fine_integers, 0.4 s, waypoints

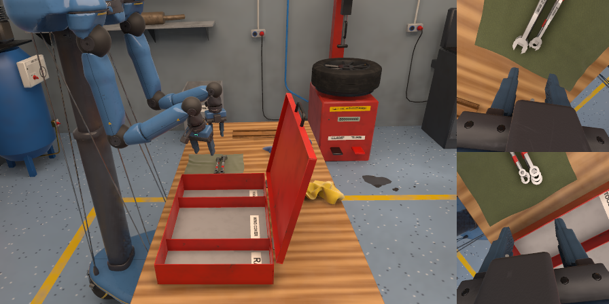R 427 -157 186, 11 27 -96, 95 -31 2, 62. L 448 110 139, -1 0 -100, -94 -33 1, 41. Base. Camera 638 -1436 834, -8 89 -45, 100 7 -4
42660,-15703,18647,-23931,-17448,-3818,6151,44753,10985,13949,25611,-18171,-110,4097,0,0,0

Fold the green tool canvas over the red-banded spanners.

49001,-10481,15845,-23341,-19367,-2461,4989,50178,10292,12076,24408,-19733,-58,3342,-7,-5,0
